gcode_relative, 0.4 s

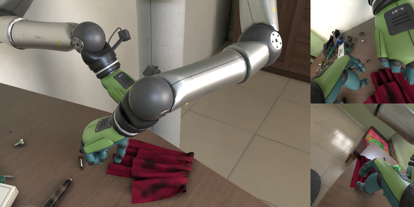R 378 -29 67, 0 1 -100, 48 88 1, 21, tips 15 29 124, 24 64 125, 7 65 125, -10 40 66, -22 39 60. L 499 -71 65, -14 2 -99, 9 100 1, 21, tips 15 -29 124, 24 -64 125, 6 -65 125, -10 -41 66, -21 -39 60. Camera 1017 80 577, -81 -8 -58, -9 100 -1

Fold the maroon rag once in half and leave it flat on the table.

T1 G91 G1 X3.1 Y-4.3 Z-33.7 A0.0 B0.0 C0.0 S21.0
T2 G91 G1 X-17.8 Y3.4 Z-31.9 A-0.1 B-2.8 C0.4 S21.3
